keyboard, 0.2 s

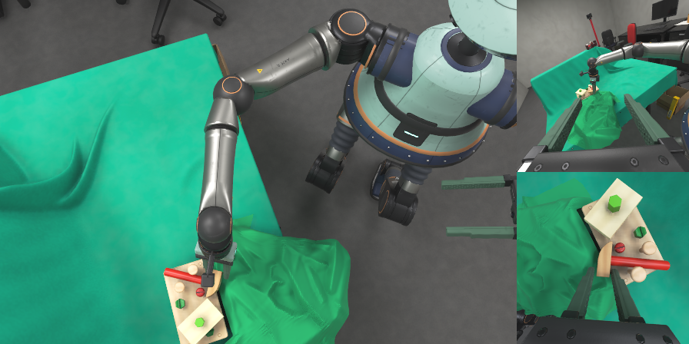R -100 1002 60, -6 94 -32, -97 2 23, 32. L 334 718 153, -94 34 5, 13 24 96, 80. Camera 1137, 0 96 29, 100 0 0

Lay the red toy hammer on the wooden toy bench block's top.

R> r3 w1
